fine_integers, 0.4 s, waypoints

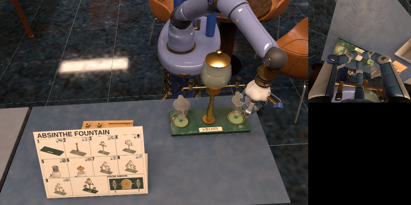R 546 310 263, 2 -13 -99, 19 -97 13, 17, tips 0 -17 146, 14 8 146, -15 8 146. Base. Camera 1267 106 1065, -66 -15 -74, -17 98 -5
54595,31020,26272,29925,2966,163,1669,0,-1659,14599,1363,765,14617,-1484,792,14588,0,0,0

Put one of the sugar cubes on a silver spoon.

44361,38771,21845,28383,2629,475,163,0,-1486,14541,989,584,14454,-1190,724,14487,-2,1,0
